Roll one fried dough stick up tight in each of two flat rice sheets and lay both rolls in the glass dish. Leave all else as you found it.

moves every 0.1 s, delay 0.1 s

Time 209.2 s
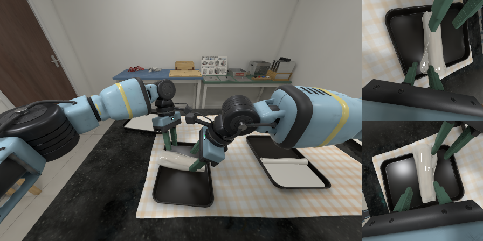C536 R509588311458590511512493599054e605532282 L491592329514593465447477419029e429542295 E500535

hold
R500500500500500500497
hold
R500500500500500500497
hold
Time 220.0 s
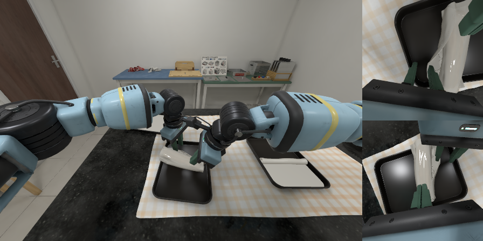C536 R510592313460590515521493598001e605534283 L496600337509599504446508416029e426540294 E500535

R499503500
hold
R500502498
R501502497
R500503497
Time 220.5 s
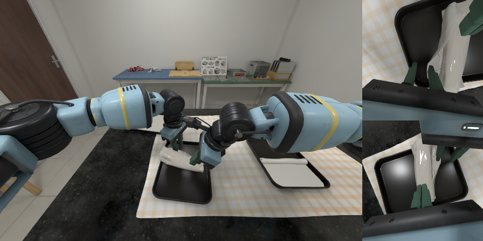C536 R510592313460590515521493598001e605534283 L496600337509600504446508416028e426540294 E500535

R500503497
R501503496
R501503496
R501503496
R501503496
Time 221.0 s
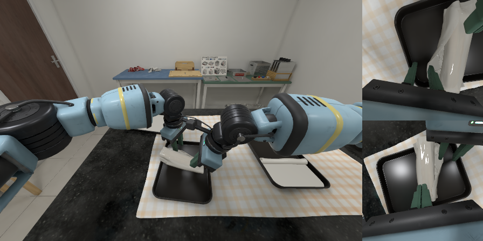C536 R510593311460590515521493598001e605534283 L496600337509599504446509416029e426540294 E500535

R501503496
R501503496
R501503496
R500503497
R500503498
